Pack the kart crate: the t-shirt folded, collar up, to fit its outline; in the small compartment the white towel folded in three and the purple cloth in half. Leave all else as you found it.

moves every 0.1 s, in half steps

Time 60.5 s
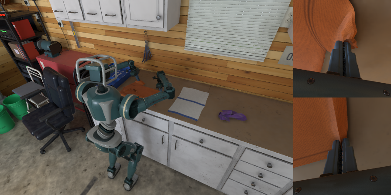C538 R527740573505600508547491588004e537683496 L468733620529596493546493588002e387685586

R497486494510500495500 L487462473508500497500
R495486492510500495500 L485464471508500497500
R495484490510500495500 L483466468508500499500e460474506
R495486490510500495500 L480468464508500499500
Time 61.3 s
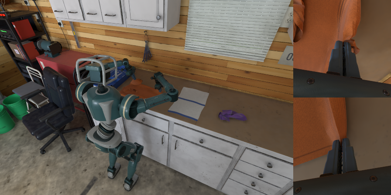C538 R524735569512596524546473585004e541681486 L460721605532594507545479587002e369677589

R493496487511500493500 L477490456510500499500
R495498486511500493500 L477496456508500499500
R494500484512500495500 L476502458508500499500
R492502485512500495500 L478508458510500499500e472490497
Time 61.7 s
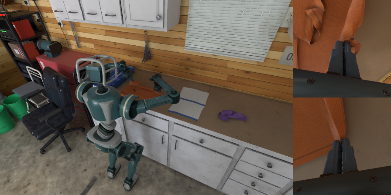C538 R523734566517593532544464582004e543681480 L455720596533593513544472585002e362676588

R493504487512500495500 L480512458510500499500
R495506488509500493500 L480516460510500499500
R495508488509500493500 L478522462508500497500
R495508488512500495500 L480526466508498497500
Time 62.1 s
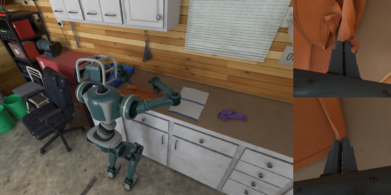C538 R521735563521590539542456579004e544682476 L450724588535591520543465583002e356675588

R497508490512500495500 L483528468508498499500
R497510492510500495500 L485530469508500499500
R497510494510500495500 L485532473508500499500
R498510496510500495500e503500488 L486532477508500499500
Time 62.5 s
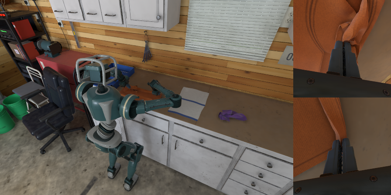C538 R521737561524586546541448575004e545684472 L447730581536590526543459581002e354677588

R498510496508500495500 L488530479508498499500
R498510496508500495500 L490530481508498499500
R498510498508500497500 L492528483506500499500
R500508500506500497500 L493524487504500500500
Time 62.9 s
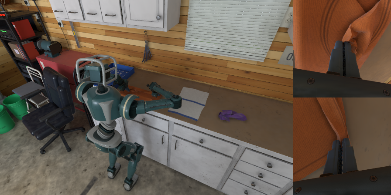C538 R520739561526582551539443572004e545685470 L445736577536588531542455579001e354680588

R500506500506500497500 L495520490504500500500
R500506498 L497514494
hold
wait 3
R500498502
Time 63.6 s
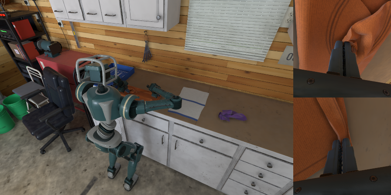C538 R520740561527581552538441571004e545686470 L444739576537587532542454578001e355682588

hold
R500498500500500498500
hold
hold
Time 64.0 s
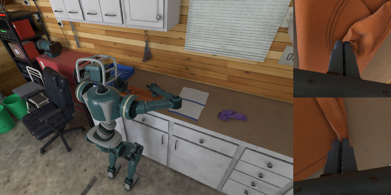C538 R520740561527581552538441571004e545685470 L444739576537587532542454578001e355682588

hold
R500502498489500507510 L498502498493498507512
R498502496475500515511 L497502494486498516500
R498502496469500515500 L497502494482498520500
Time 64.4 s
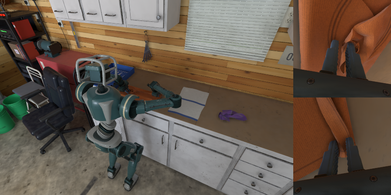C538 R520740560522588542542453578015e545684472 L444739576530592527544462582013e356681588

R497502494469500515505 L497502494482498520506
R495500494471500515500 L497500492482498520500e526484501
R495502492472500517500 L497500492482498520500
R493504489472500517500 L495502488482498520500
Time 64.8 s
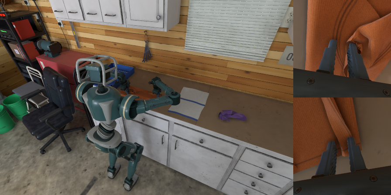C538 R519741559511597521546476585020e544683478 L443739574515598514547481586019e362679589

R490504483471498515500 L490504483480498520500
R488504479469498515500e492494525 L490504481480498520500
R488504479473500515500e492494523 L490504481484498518500
R488502481483500510500 L490504481489500511500
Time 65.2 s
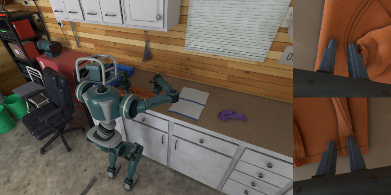C538 R517742554500600501547499588020e542682483 L441740570501600501547499588019e367678589

R490502479 L490502483
R490500479 L490498483500500500500
R490500479 L490500483
R490500481 L490500483
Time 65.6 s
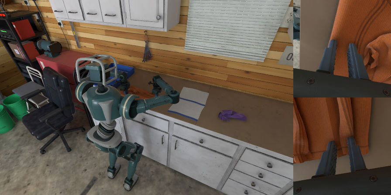C538 R514741550499600500547500588020e543682481 L439740566500600500547500588019e366679589

R490496481500502500512 L490496483500500500512
R490474483500506500500 L491476489500504500500
R489450489500510500522 L492456497500510500521
R489438491500510500500 L490446501500512500500
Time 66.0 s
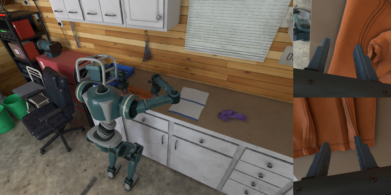C538 R512734547500600501551500586044e543680479 L437734564500600500551499586044e365676589

R485442491500512500507 L490448503500514500507
R472456497500522500500e495474509 L490458517500522500500
R456470504500530502503 L488470535500530500503
R447478509502534502500 L486476544500534500500
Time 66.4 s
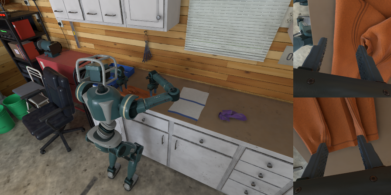C538 R505725547499600501566499575050e542675480 L434725570500600500566500575050e361673588

R447480509504536500503 L486478544502536500503e478490496
R449480509504536502500 L488478541502536500500
R447480509502536502503 L486476542502534500503
R447480509502536502500 L486478542500534500500
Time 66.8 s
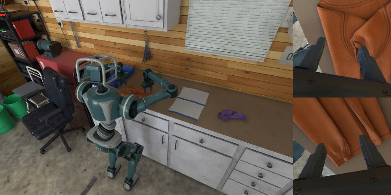C538 R493721549500600504584498555056e540672487 L431720579500600500583500556056e357672587

R447478509504536502503 L486478544500536500503
R448478507504536502500 L486478544502536500500
R448480507502536502503 L488476541502536500503
R449480509502534502500e475472533 L486478542502534500500
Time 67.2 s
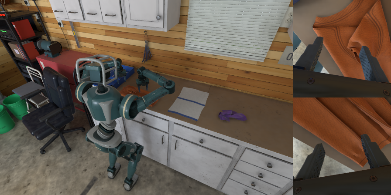C538 R482716551500600507595498531062e536668494 L429715588500600500595500531062e354672587

R449480509504534502503 L486478544502534500503
R446478507504536502500 L486476544502536500500
R446478507502536502503 L488476541502536500503
R449478509502536502500 L488478541502536500500e494490497
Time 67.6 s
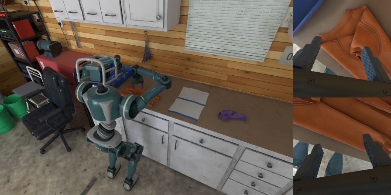C538 R471712553502600509600498504068e530662501 L426710597500600500600500505068e352671587

R449480509504536502503 L488478543500536500503
R448480507504536502500 L486476542500534500500
R448480507504536502503 L486478542502534500503
R446478507504534500500 L486478544502536500500
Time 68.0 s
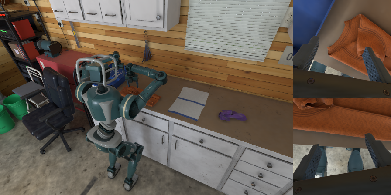C538 R460707554504599511597499477074e522657508 L423705606500600500598500479074e352670586

R446480507502534502503 L488476541502536500503
R449480509502536502500 L488476541502536500500
R452480507504534502500 L488480539502532500500
R470488503502520500500 L492488525502520500500
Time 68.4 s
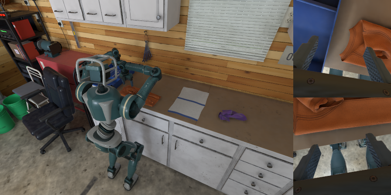C538 R449703556506599512589500454077e512651513 L420701615500600500590500456077e354669586

R490496501
hold
L500500500500500500500
hold
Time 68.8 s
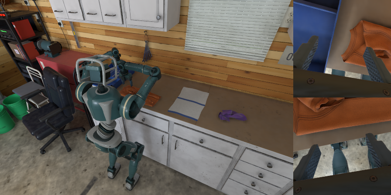C538 R449703556507599512588500453077e511651514 L420700615500600500589500454077e354669586

hold
B499495500
B497487500
B496479500
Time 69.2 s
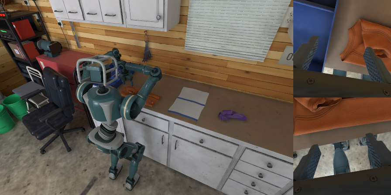C538 R451703554507599512588500453077e513651513 L423700613500600500589500455077e355669585

B495473500
B494471500
B494473500
B496478500
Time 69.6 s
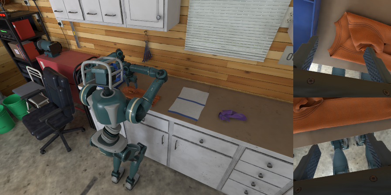C538 R461703546507599512588500453077e522651505 L432700605500600501589500455077e365669577

B497485500
hold
hold
hold
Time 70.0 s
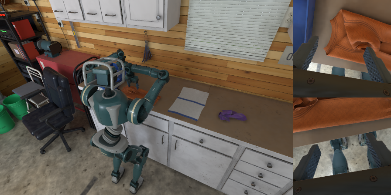C538 R463703545507599512588500453077e525651502 L434700604500600500589500455077e368669575

hold
hold
hold
hold
R519508490502500500495 L531506485500500500495
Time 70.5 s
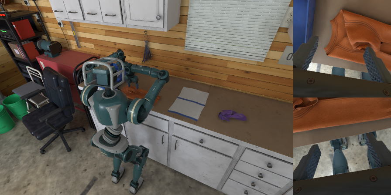C538 R463703545507599512588500453077e525651503 L434700604500600500589500455077e368669575

R540516480504500498491 L563512469502500500491
R552518475 L579514462
R550518475502500500496 L577514464502500498496
R548518477504500498500 L573514464502500498500e552496501
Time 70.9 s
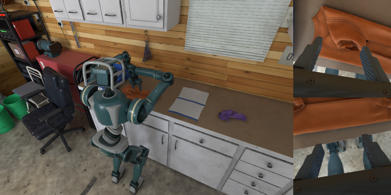C538 R472706540507599514588500453064e534653496 L449703596501600502589500454064e378669576

R548518475504500498495 L573514464502500498495
R548518475 L575512464
R550520475502500498496 L577514464502500498496
R550520477504500498500 L575514464
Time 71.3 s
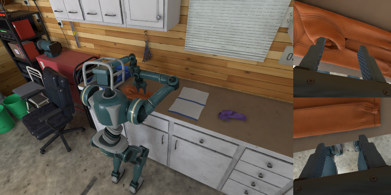C538 R483710534509598517589500453055e543657488 L465706589502600503589500454055e391669575

R546518477504502498497e532508455 L573516464502500500497
R536516482 L570518461502500500500
R525516487 L568522457502500498500e555500484
R521518490 L566526455502500498500
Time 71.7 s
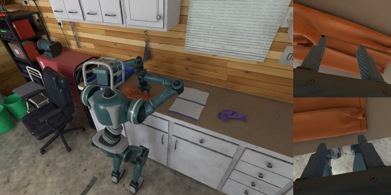C538 R491714530510598518588500453052e548659480 L481710580502600505589500454052e405669572

R521518492500500500495 L566524453504500498495
R521518492 L568526453
R521518490 L568524455
R521516490 L566526453502500498500
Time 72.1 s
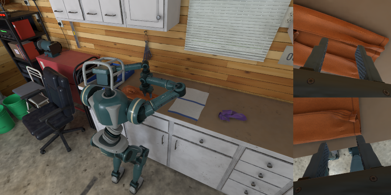C538 R495718528510598518588500453047e551662475 L495716570503600507589500454047e418671567

R521516492500500500495 L566526453502500498495
R521518492 L566524455e560504458
R521518490 L568524453502500498500
R521516490 L568524453504500498500
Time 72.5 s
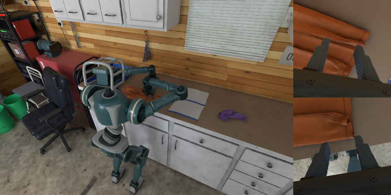C538 R500722526510598518588500453042e554666471 L509721560504600508589500454042e432673558

R519516492 L562524457
R512510495 L538514474
R504504498500500500497 L513504493502500498497
L500500502
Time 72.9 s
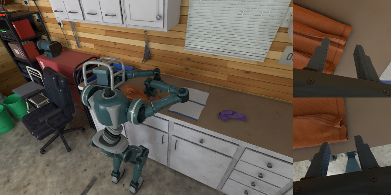C538 R503724525509598518588500453040e555667468 L518724554505599509589500454040e440675550

L498500500500500500500
hold
hold
hold
hold
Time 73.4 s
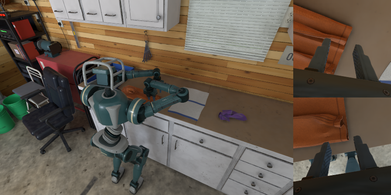C538 R502724525510598518588500453039e555667468 L518724554505599509589500454039e440675550

hold
R498514504500502500500 L500516502
R499530506498502500500 L500532504500502500500
R499540508498504502500 L501540506500504500500
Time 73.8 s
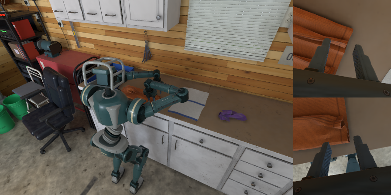C538 R502729526510598517588500452039e555669469 L518729554505599509589500454039e440677551

R497540508498504502497 L501538506500504500497
R497538506 L498538504
R497536506498504502500 L498538504500502500500
R497536506 L500538504500504500500
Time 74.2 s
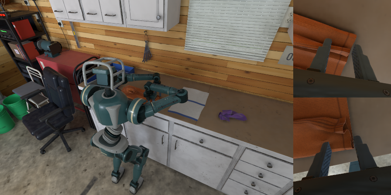C538 R501737527508598516586501449039e555673472 L518737555505599509587500451036e439682551

R497534506498504500500e499512512 L500536504500504502500e502510500
R498522504e499504508 L500522502e502502500
R500508502500500500500e498498502 L500506502e500500502
hold
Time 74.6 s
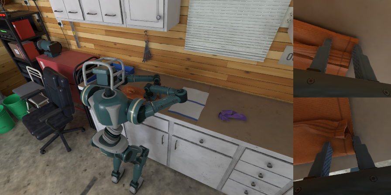C538 R501741528509598515586500448036e555674474 L518741556505599509587501450036e440683551

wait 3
L500500500
R500504500 L500504500
R500506502 L500506500
R500506502 L500508500
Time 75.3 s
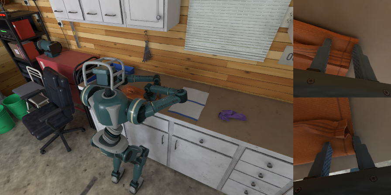C538 R501741528509598515586500449036e555675474 L518741556505599509587501450036e440684551

R500506502 L500508500
R500508500 L500508500
R500508500500500500494 L500506502500500500494
hold
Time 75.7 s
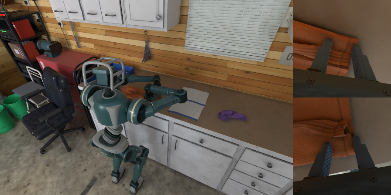C538 R501742528509598515586501449034e555675474 L518742556505599509587501450030e440684551

L502506500
R502508500 L502508500
R502508500500500500495 L500508500500500500495
hold
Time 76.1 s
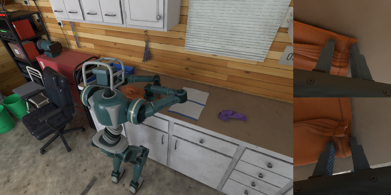C538 R501742528508598516586501449026e555675474 L518742556505599509587501450026e440684551

R502506500
hold
R502508500498500500494 L502508500500500500494
hold
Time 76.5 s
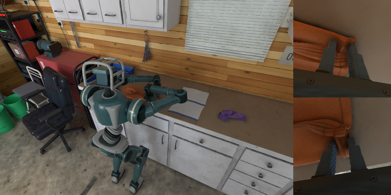C538 R501742528508598516586501449021e555675474 L518742556505599510587500450021e440684551

hold
hold
R502506500500500498494 L500508502498500500493
hold
R502508500 L500508500500500500500
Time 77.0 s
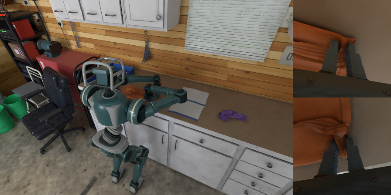C538 R501742528509598516586501449016e555675474 L518742556505599509587500450014e440684551

hold
R502508500498500500492 L500508502500500500493
R502506500498500500492 L500508502500500500493
R504508500498500500495 L502508500
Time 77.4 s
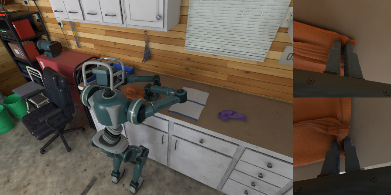C538 R501742528508598516586501449009e555675475 L518742556505599509587500450007e439684551

R504508500500500500495
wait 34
L502510500
hold
L502508500
hold
hold
hold
hold
hold
hold
hold
hold
hold
hold
hold
hold
hold
hold
hold
hold
hold
hold
L502502502
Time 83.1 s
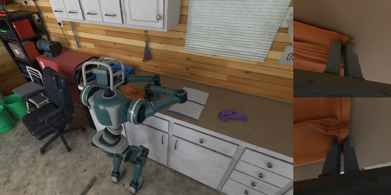C538 R501742528508598516586501449007e555675474 L518742556505599509587500450007e440684551

hold
hold
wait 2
L500502500
hold
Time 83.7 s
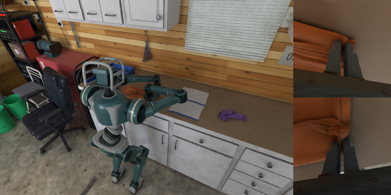C538 R501742529508598516586501449007e555675474 L518742556505599509587500450007e439684551

L502502502
hold
hold
hold
L500502500500500500505
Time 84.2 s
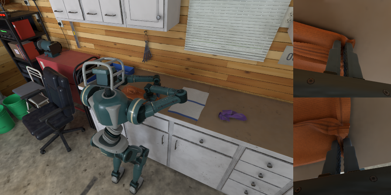C538 R501742529508598516586501449007e555675474 L518742556505599509587500450007e440684551

hold
hold
hold
L502502502500500500494
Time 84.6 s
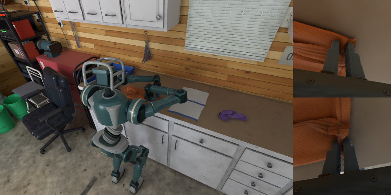C538 R501742529508598516586501449007e555675474 L518742556505599509587500450012e439684551

L502502502500500500494
hold
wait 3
L500502500500500500490
hold
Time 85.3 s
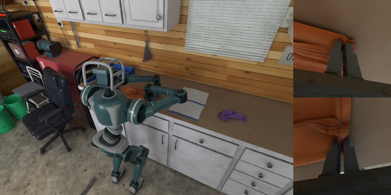C538 R501742529508598516586501449007e555675474 L518742556505599509587500450004e439684551

hold
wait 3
R496496502 L496494502
R490484505 L490486505
R487474507500500502500 L487476507500500502500
